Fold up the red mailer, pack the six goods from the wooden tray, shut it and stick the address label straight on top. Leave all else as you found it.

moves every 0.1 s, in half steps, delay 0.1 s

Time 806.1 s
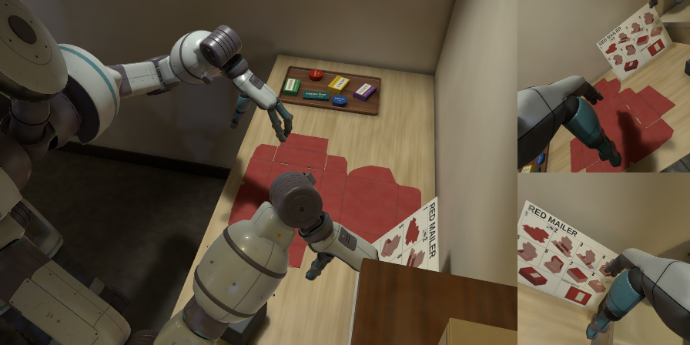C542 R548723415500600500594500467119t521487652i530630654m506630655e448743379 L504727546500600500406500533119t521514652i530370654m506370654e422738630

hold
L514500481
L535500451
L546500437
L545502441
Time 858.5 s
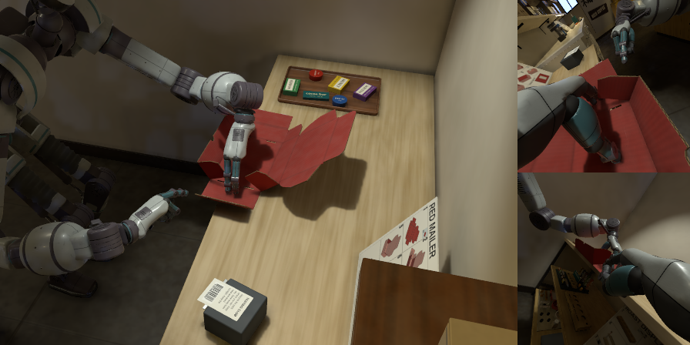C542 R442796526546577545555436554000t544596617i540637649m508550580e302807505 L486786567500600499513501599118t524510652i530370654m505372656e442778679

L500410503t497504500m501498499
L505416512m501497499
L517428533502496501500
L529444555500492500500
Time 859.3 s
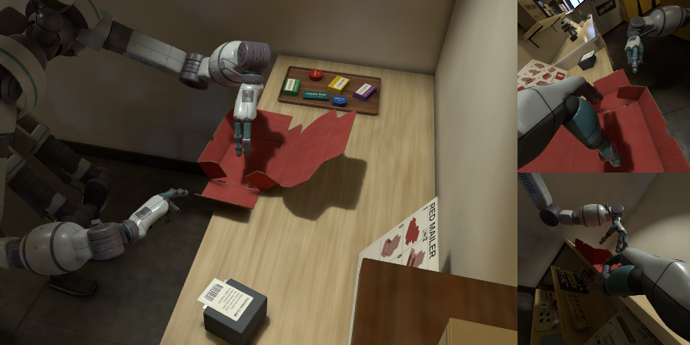C542 R442796526546577545555436554000t544596617i540637649m508550580e302807505 L494762583501600500505500600119t522513652i530370654m506370655e447768687

R520520535511504491500 L526558552500492500500
R529538552515506486500 L515584529500496500500
R530558545516504482500 L513592519500496500500
R526568528516502482500 L511586515500496500500
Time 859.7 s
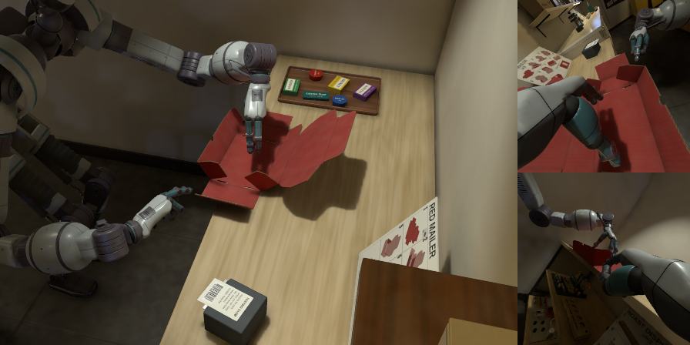C542 R445800532551571548552430548000t544596617i540637649m508550580e303813513 L500773595500600500498500600119t522513652i530370654m506370655e443773697

R527570518514502483500 L505572510
R533556510510500488500 L502558507501498498500
R544530504 L502546504
R547500498 L500536503
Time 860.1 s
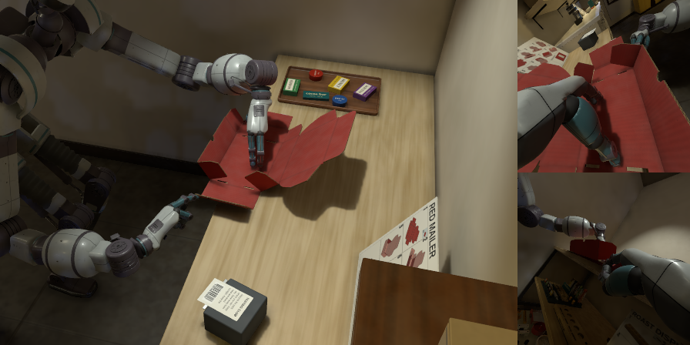C542 R453813537560558555543419540000t544596617i540637649m508550580e310821529 L502789598500600499496501600119t522513652i530371654m507369654e437780701

R534474498497500503500 L500534500m499501501
R520452499493498508500
R516434500486494517500 Lm499502502
R515424507478490523500
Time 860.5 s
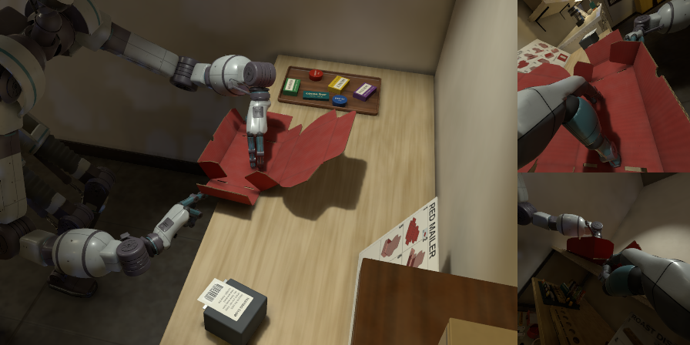C542 R459806537557562554545422543000t544596617i540635650m508550580e316818520 L502789598502600497495503600119t521515652i530371654m506369653e436781701

R515422516472486526500
R516430527472486529500 Lm499502502
R520442535475490526500i500504498
R518460534480492520500i500505498
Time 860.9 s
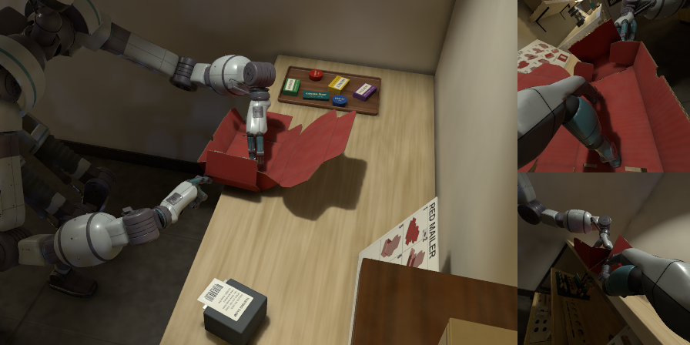C542 R460793540540580545552439560000t544596617i540633651m508550580e324807503 L502789598502600497496503600119t521515652i530371654m506369654e436781701

R510480519i500507497 Lt501498501
R501502493500498500500 Lm498502503
R490524460507500495500i501507498e471514509
R486530430508498494500i502505498e464512508
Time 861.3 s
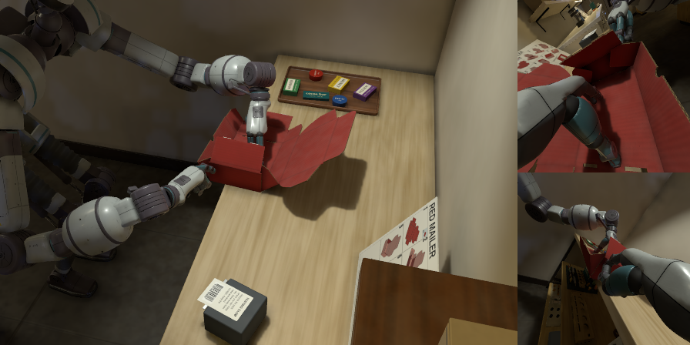C542 R461788543533586539555449567000t544596617i539636649m508550580e330802496 L502789598502600497496503600119t521514652i530371654m506369654e436781701

R491518410509492492500
R499490404507488495500
R511460411503486500500i500498501 Lt502498501
R516432432497490503500i499497502
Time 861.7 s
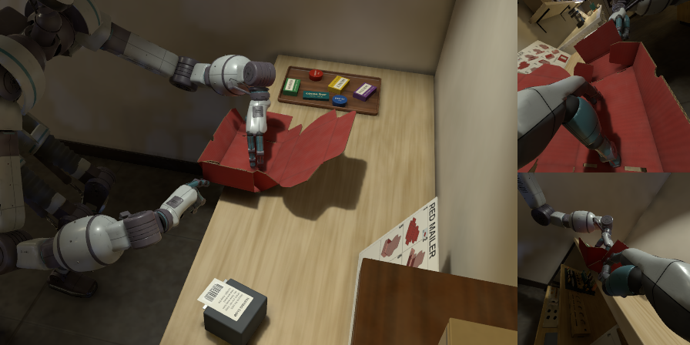C542 R459789525534582546548443567000t544596617i541640648m508550580e330799493 L502789598502600496496504600119t521514652i530371654m506369655e436781702

R517410462491500508500i499497502 Lm499502501
R513402488487510512500
R511404502484514513500i500499500
R510426506487512509500
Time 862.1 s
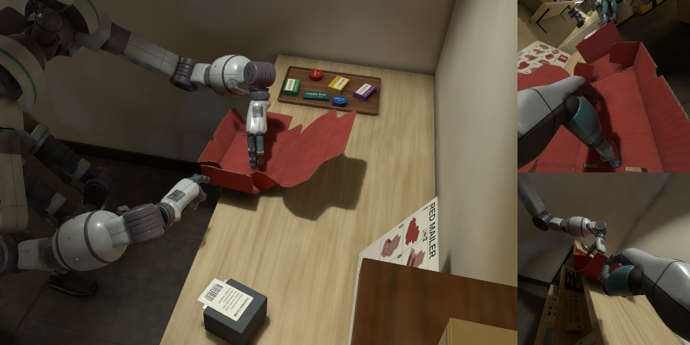C542 R461770518529587539552451569000t544596617i540637650m508550580e338786482 L502789598502600497496503600119t521514652i530371654m506369655e436781701

R509462502493508505500
R506492500 Lt502497501
hold
hold
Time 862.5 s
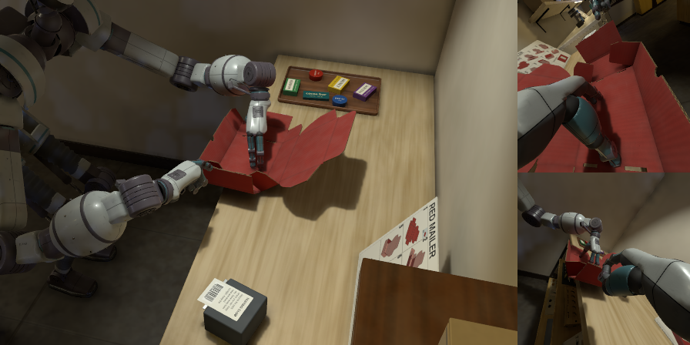C542 R461762519528590534557456569000t544596617i540636649m508550580e339783480 L502789598502600497496503600119t521514652i530371654m506369654e436781701

Rt500499501
Rt499486515i498499501m500498511
Rt494458533i494496503m500507541
Rt486423537i491494504m499539567
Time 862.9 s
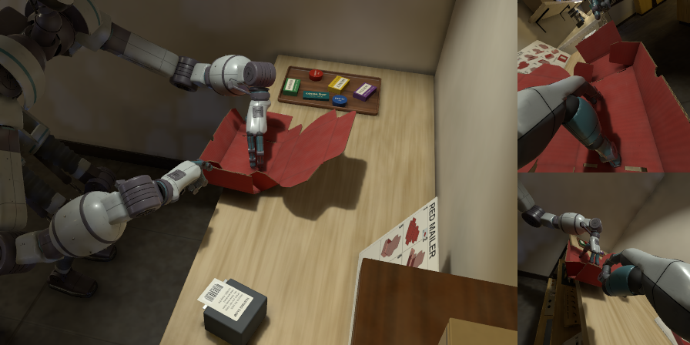C542 R461762519529590534557456569000t544590625i539636650m508549585e339783480 L502789598502600497496503600119t521514652i530371654m506369654e436781701

Rt480408522i492491504m498578562 Lm499503502
Rt484436507i495496502m498572535
Rt489461495m500545508 Lt502496501
Rt495483496m500517499
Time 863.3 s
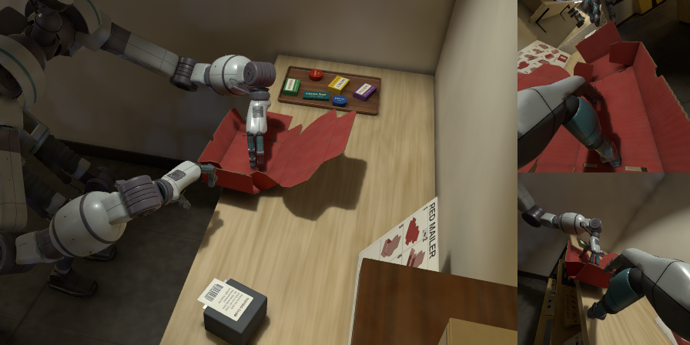C542 R461762519529590534557456569097t526503656i530629654m506614656e339783480 L502789598502600497496503600119t521514652i530371654m506369654e436781701

hold
hold
Lt502495501m498504501
R511508502503496500500t500503501i500498500m500498500 Lt502494501
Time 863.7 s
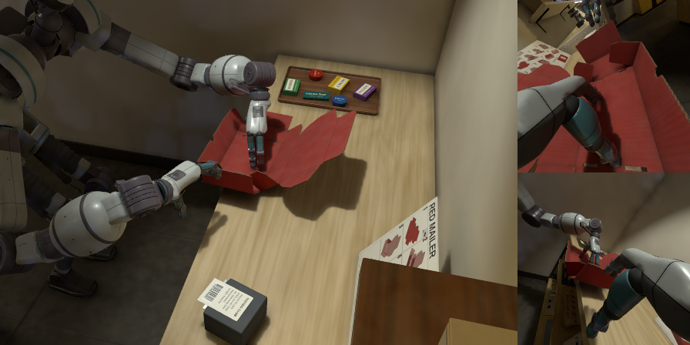C542 R461762519529590534557456569119t521487652i530628654m506630655e339783480 L502789598502600497496503600119t522514651i530371654m506369654e436781701

R532518515510480495500t500507501i500495500m500494500
R556530530519464490500t500510501i500492500m500491500 Lt502493502m499504502
R570538542523456488500t500511500i500494499m500490500 Lt502492502
R569536546523458488500t500511500m500489500 Lt502494502
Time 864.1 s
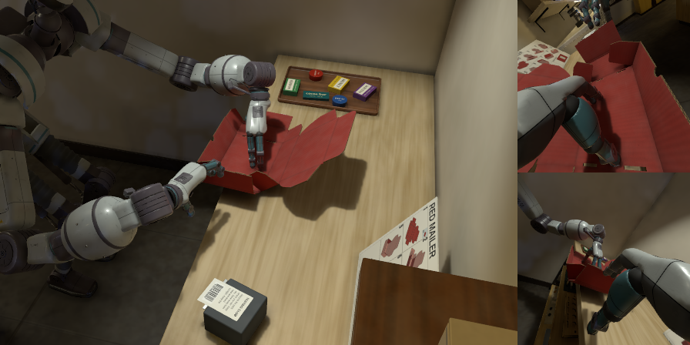C542 R468765524526584547542446573105t522495653i529619656m506623655e353787488 L502789598502600497496503600119t521514651i530371654m505368654e436781701

R554524554518474492500t500511500i500496499m500489500 Lt502494501m499505502
R537514564512490495500t500511500i500493500m500489500
R527510566508498497500t500511500i500491500m500489500 Lt501494501m498506503
R526512568507500498500t500504500i500489500m500490500
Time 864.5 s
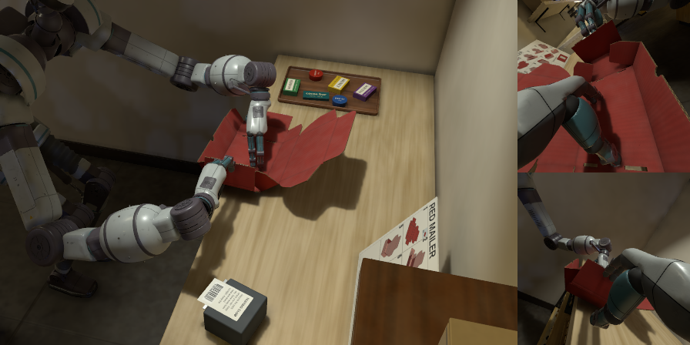C542 R477769535522577561526436572085t521507653i529613655m506611655e363790496 L502789598502600497496503600119t522514651i530371654m506368654e436781701

R526514568507500498500t500503500i501491500m500495500 Lt501494501
R526514568t500502500i501497500m500496500
R526514568497502500500t500499500m500499500 Lm499507502
R527512566489502504500t500506500i500497500m500497500
